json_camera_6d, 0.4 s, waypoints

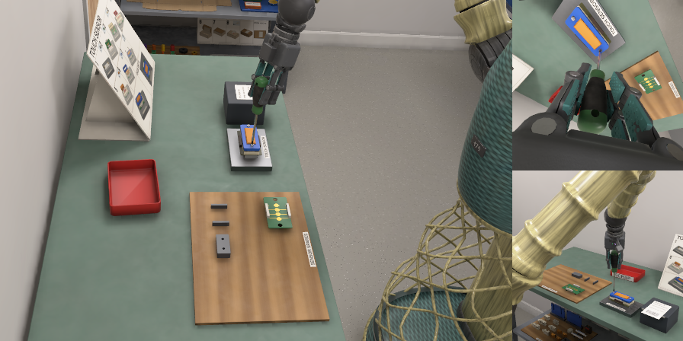R 19 -192 1584, -33 84 43, 63 54 -57, 30. Base. Camera 1066, 10 -77 -63
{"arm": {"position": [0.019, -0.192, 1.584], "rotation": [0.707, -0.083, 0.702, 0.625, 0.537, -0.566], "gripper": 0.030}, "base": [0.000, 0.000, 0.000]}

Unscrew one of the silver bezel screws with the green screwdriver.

{"arm": {"position": [0.007, -0.193, 1.593], "rotation": [0.159, -0.355, 0.921, 0.976, 0.195, -0.093], "gripper": 0.021}, "base": [0.000, 0.000, 0.000]}
